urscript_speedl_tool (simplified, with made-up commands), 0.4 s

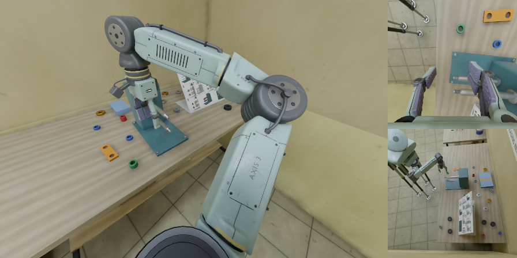R -156 271 376, 0 100 0, -71 0 70, 70. Base. Head -12 40. Camera 478, 0 64 76, 100 0 0

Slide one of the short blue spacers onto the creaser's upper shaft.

speedl(in_tool([0.000, 0.000, 0.000, 0.00, 0.00, 0.00]), a=5)
rq_move(106)
set_base([0.021, 0.163, -0.070])
set_head([0.00, 0.00])
